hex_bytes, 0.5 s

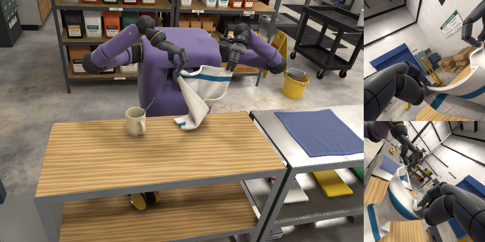R 25 470 1004, 25 94 -21, 86 -32 -39, 0, tips 18 38 103, 26 47 106, 7 47 106. L 237 474 1050, -21 85 -48, 4 49 87, 0, tips 17 -37 103, 26 -48 105, 7 -48 105. Camera 1743, 5 59 81, 100 -8 0

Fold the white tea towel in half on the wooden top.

90F99241A5DF6D1BA8FFF7F880E8038008008008008008006DB7383468BF895693FFF800800800800800800800800800
